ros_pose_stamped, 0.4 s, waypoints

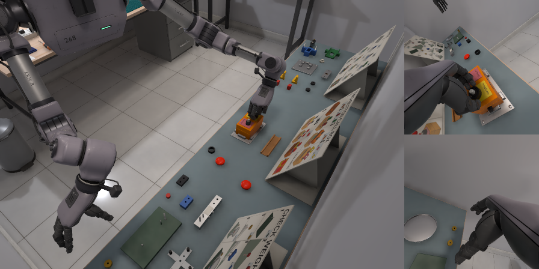R 562 -289 1039, 11 -1 -99, 5 -100 1, 96, tips 15 -12 123, 26 105 124, 5 106 125, -16 106 122, -40 102 103. L 411 507 889, 0 2 -100, -26 97 2, 34, tips 15 -23 124, 23 -72 125, 5 -72 125, -11 -40 66, -27 -38 59. Base. Camera 988 -228 1720, -55 41 -73, 62 79 -2
right_pose: {position: {x: 0.5619, y: -0.2887, z: 1.0386}, orientation: {x: 0.998, y: 0.023, z: 0.055, w: 0.006}}
right_gripper: {position: 0.0960}
right_thumb: {thumb_x: 0.0150, thumb_y: -0.0120, thumb_z: 0.1231}
right_index: {index_x: 0.0259, index_y: 0.1054, index_z: 0.1244}
right_middle: {middle_x: 0.0050, middle_y: 0.1063, middle_z: 0.1253}
right_ring: {ring_x: -0.0161, ring_y: 0.1062, ring_z: 0.1217}
right_little: {little_x: -0.0397, little_y: 0.1020, little_z: 0.1032}
left_pose: {position: {x: 0.4108, y: 0.5073, z: 0.8886}, orientation: {x: -0.130, y: 0.991, z: 0.010, w: 0.000}}
left_gripper: {position: 0.0343}
left_thumb: {thumb_x: 0.0155, thumb_y: -0.0225, thumb_z: 0.1242}
left_index: {index_x: 0.0227, index_y: -0.0716, index_z: 0.1252}
left_middle: {middle_x: 0.0050, middle_y: -0.0719, middle_z: 0.1255}
left_ring: {ring_x: -0.0113, ring_y: -0.0401, ring_z: 0.0659}
left_little: {little_x: -0.0270, little_y: -0.0375, little_z: 0.0594}
base: {forward: 0.0000, left: 0.0000, turn_left: 0.000}

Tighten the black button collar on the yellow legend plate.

right_pose: {position: {x: 0.5621, y: -0.2888, z: 1.0387}, orientation: {x: 0.998, y: 0.023, z: 0.056, w: 0.007}}
left_pose: {position: {x: 0.4108, y: 0.5049, z: 0.8895}, orientation: {x: -0.524, y: 0.852, z: 0.004, w: 0.002}}
left_gripper: {position: 0.0342}
left_thumb: {thumb_x: 0.0154, thumb_y: -0.0226, thumb_z: 0.1242}
left_index: {index_x: 0.0224, index_y: -0.0717, index_z: 0.1252}
left_middle: {middle_x: 0.0050, middle_y: -0.0719, middle_z: 0.1247}
left_ring: {ring_x: -0.0113, ring_y: -0.0397, ring_z: 0.0658}
left_little: {little_x: -0.0271, little_y: -0.0377, little_z: 0.0590}
